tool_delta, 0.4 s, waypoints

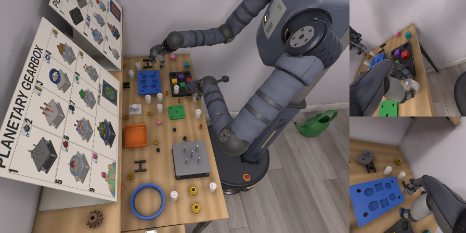R -65 787 860, 0 100 0, -70 0 71, 40, tips 15 19 124, 24 74 126, 6 74 125, -10 40 66, -21 39 59. L 132 871 725, 0 100 0, 41 0 -91, 24, tips 15 -25 125, 24 -65 126, 6 -64 125, -10 -40 66, -21 -39 59. Base. Camera 1710, 2 83 56, 100 -3 0

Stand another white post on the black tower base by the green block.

R500500500500500500499t500500500i500500500m500499500r500500500l500500500 L500492476498500503482t501488497i499505498m500503499r500500497l501500497 B500500500
